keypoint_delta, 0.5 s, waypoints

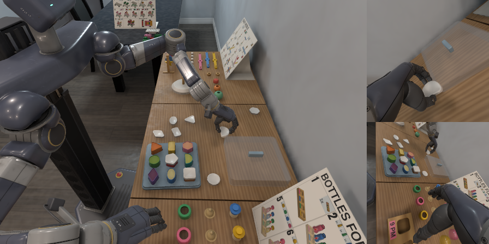R -125 546 186, 0 100 0, 68 0 73, 96, tips 15 -12 123, 21 106 124, 4 106 125, -13 107 122, -28 104 102. L 175 675 664, 3 100 -1, -100 3 2, 33, tips 15 -24 124, 24 -71 125, 7 -72 125, -10 -42 56, -22 -41 51. Camera 759, -1 68 73, 100 2 0

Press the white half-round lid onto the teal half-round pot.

R500500500500500500500500500 L384497414514500498485501501t501485496i499508498m500508497r500500501l500500500
